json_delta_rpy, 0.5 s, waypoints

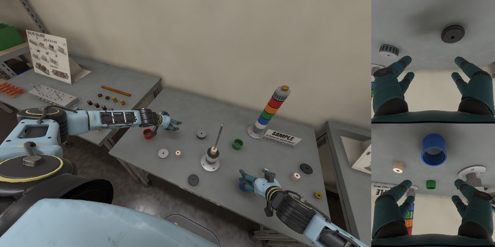R 420 -148 112, 62 29 -73, -42 91 0, 80, tips 18 -48 131, 19 48 131, -19 48 131, -19 -48 131. L 557 310 95, 66 -18 -73, 26 97 -1, 80, tips 18 48 131, 19 -48 131, -19 -48 131, -19 47 131. Base. Camera 122 32 708, 57 26 -78, 41 -91 0

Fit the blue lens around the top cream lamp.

{"right": {"position": {"x": 0.3, "y": 0.0, "z": -0.9}, "rotation": {"roll": -0.1, "pitch": 0.1, "yaw": 0.1}, "grip": 0.72, "thumb": {"thumb_x": 0.0, "thumb_y": 0.2, "thumb_z": 0.0}, "index": {"index_x": 0.0, "index_y": -0.3, "index_z": 0.1}, "middle": {"middle_x": 0.0, "middle_y": -0.2, "middle_z": 0.1}, "ring": {"ring_x": 0.0, "ring_y": 0.2, "ring_z": 0.1}}, "left": {"position": {"x": 26.8, "y": 40.5, "z": -10.6}, "rotation": {"roll": 0.3, "pitch": 0.0, "yaw": 5.0}, "thumb": {"thumb_x": 0.0, "thumb_y": 0.6, "thumb_z": 0.7}, "index": {"index_x": 0.0, "index_y": 0.1, "index_z": 0.4}, "middle": {"middle_x": 0.0, "middle_y": 0.4, "middle_z": 0.2}, "ring": {"ring_x": 0.0, "ring_y": 0.4, "ring_z": 0.0}}, "base": {"forward": -0.1, "left": -0.1, "turn_left": 0.0}}
